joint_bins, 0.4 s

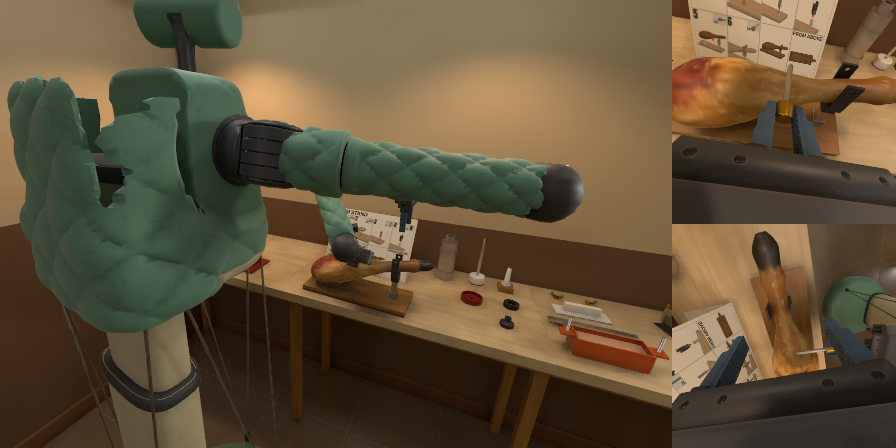R joints 79 69 -85 122 -96 87 -45, 634 -364 344, 0 1 -100, -99 -14 0, 92. L joints 88 -14 -123 111 -143 108 139, 529 -252 219, 85 13 -51, 12 -99 -5, 20. Torso joints 934. Base. Camera -400 -709 695, 80 50 -32, 54 -84 3

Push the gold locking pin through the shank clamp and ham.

128 128 128 128 128 128 128 214 111 102 134 90 126 129 122 15 129 128 128 128
